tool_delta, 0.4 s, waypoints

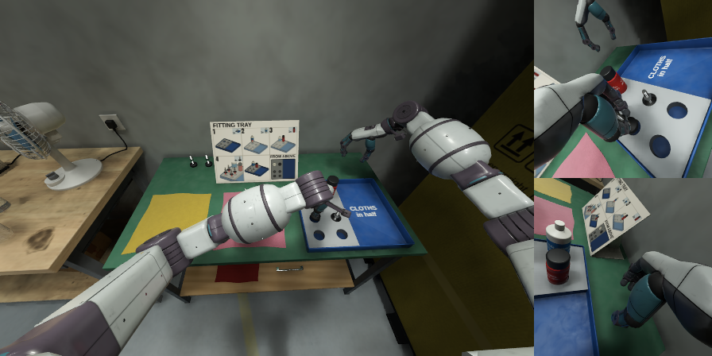R 403 521 651, -1 100 0, -82 0 58, 61, tips 21 17 153, 30 99 155, 6 99 155. L 199 585 396, 0 100 -1, -50 0 -86, 11, tips 21 -41 152, 33 -72 155, 9 -73 154. Base. Head -3 46. Camera 680, 0 72 70, 100 0 0

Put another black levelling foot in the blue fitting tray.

R500500500500500500499t500500500i500500500m500500500 L500500509500500500489t502484495i498509497m500508497 B500500500 E500500
